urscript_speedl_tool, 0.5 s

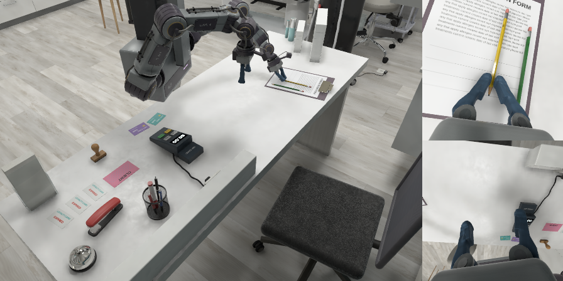R 99 646 1080, 0 100 0, -34 0 -94, 72. L 345 941 1519, 52 81 -28, -47 0 -88, 5. Base. Camera 962, -3 67 74, 100 4 0

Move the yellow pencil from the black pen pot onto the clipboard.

speedl(in_tool([0.000, 0.000, 0.000, 0.00, 0.00, 0.00]), a=5) # right
rq_move(0) # right
speedl(in_tool([0.000, 0.000, 0.000, 0.00, 0.00, 0.00]), a=5) # left
rq_move(128) # left
set_base([0.000, 0.000, 0.000])
